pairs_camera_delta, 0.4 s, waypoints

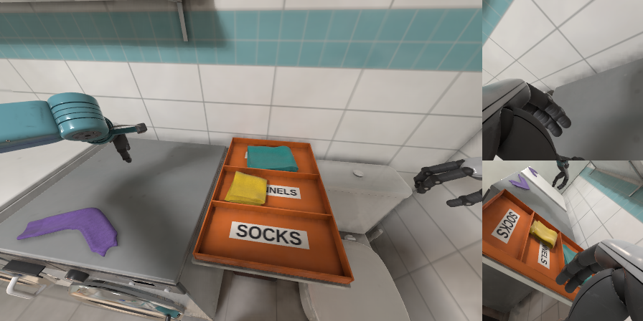R 457 79 372, -23 66 71, -86 -47 16, 52, tips 15 13 124, 21 81 125, 4 81 125. L -355 -24 498, -10 66 75, 54 66 -51, 39, tips 15 -20 124, 21 -74 125, 4 -74 126. Base. Head 9 40. Camera 466, 0 -76 -65

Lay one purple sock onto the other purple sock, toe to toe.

R: position x=+0 y=+0 z=-1 rotation rx=+0.1 ry=+0.1 rz=+0.0 grip=-1 thumb thumb_x=+0 thumb_y=+0 thumb_z=+0 index index_x=+0 index_y=+0 index_z=+0 middle middle_x=+0 middle_y=+0 middle_z=+0 | L: position x=+0 y=+0 z=-1 rotation rx=+0.1 ry=+0.1 rz=+0.0 grip=+1 thumb thumb_x=+0 thumb_y=+0 thumb_z=+0 index index_x=+0 index_y=+0 index_z=+0 middle middle_x=+0 middle_y=+0 middle_z=+0 | base forward=-97 left=+32 turn_left=+0.2 | head pan=-0.1 tilt=+0.0
